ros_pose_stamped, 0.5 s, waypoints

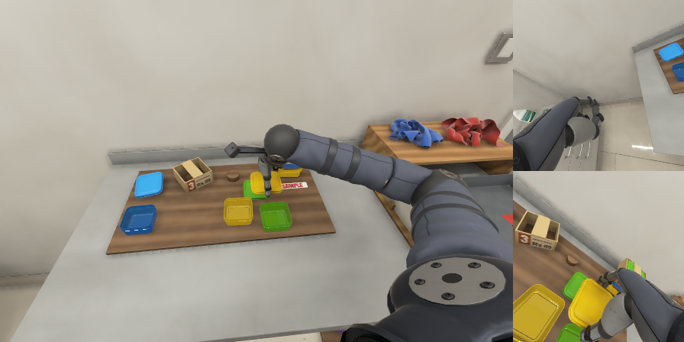R 525 -356 104, 1 0 -100, 87 -49 1, 84, tips 15 -3 125, 23 98 127, 6 96 125, -10 43 56, -22 41 51. L 529 333 276, -3 0 -100, -100 -2 3, 0, tips 33 -78 95, 28 -110 122, 5 -40 64, -10 -37 59, -22 -38 55. Base. Head -34 40. Camera 121 -48 562, 63 -43 -64, -56 -83 0
right_pose: {position: {x: 0.5250, y: -0.3562, z: 0.1040}, orientation: {x: 0.864, y: 0.504, z: 0.003, w: 0.003}}
right_gripper: {position: 0.0844}
right_thumb: {thumb_x: 0.0151, thumb_y: -0.0027, thumb_z: 0.1248}
right_index: {index_x: 0.0232, index_y: 0.0976, index_z: 0.1266}
right_middle: {middle_x: 0.0059, middle_y: 0.0958, middle_z: 0.1251}
right_ring: {ring_x: -0.0100, ring_y: 0.0432, ring_z: 0.0558}
right_little: {little_x: -0.0218, little_y: 0.0414, little_z: 0.0508}
left_pose: {position: {x: 0.5290, y: 0.3326, z: 0.2760}, orientation: {x: 0.713, y: -0.701, z: -0.010, w: 0.011}}
left_gripper: {position: 0.0000}
left_thumb: {thumb_x: 0.0330, thumb_y: -0.0781, thumb_z: 0.0947}
left_index: {index_x: 0.0285, index_y: -0.1099, index_z: 0.1216}
left_middle: {middle_x: 0.0053, middle_y: -0.0404, middle_z: 0.0638}
left_ring: {ring_x: -0.0100, ring_y: -0.0372, ring_z: 0.0592}
left_little: {little_x: -0.0220, little_y: -0.0378, little_z: 0.0546}
base: {forward: 0.0000, left: 0.0000, turn_left: 0.000}
head: {pan: -0.599, tilt: 0.698}

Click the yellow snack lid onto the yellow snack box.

right_pose: {position: {x: 0.5405, y: -0.3235, z: 0.1075}, orientation: {x: 0.869, y: 0.495, z: 0.003, w: 0.004}}
right_gripper: {position: 0.0700}
right_thumb: {thumb_x: 0.0148, thumb_y: 0.0072, thumb_z: 0.1266}
right_index: {index_x: 0.0233, index_y: 0.0972, index_z: 0.1271}
right_middle: {middle_x: 0.0060, middle_y: 0.0882, middle_z: 0.1250}
right_ring: {ring_x: -0.0102, ring_y: 0.0434, ring_z: 0.0556}
right_little: {little_x: -0.0214, little_y: 0.0414, little_z: 0.0507}
left_pose: {position: {x: 0.5286, y: 0.3325, z: 0.2761}, orientation: {x: 0.713, y: -0.701, z: -0.010, w: 0.012}}
left_thumb: {thumb_x: 0.0330, thumb_y: -0.0780, thumb_z: 0.0947}
left_index: {index_x: 0.0280, index_y: -0.1095, index_z: 0.1219}
left_middle: {middle_x: 0.0053, middle_y: -0.0404, middle_z: 0.0646}
left_ring: {ring_x: -0.0100, ring_y: -0.0373, ring_z: 0.0594}
left_little: {little_x: -0.0218, little_y: -0.0378, little_z: 0.0547}
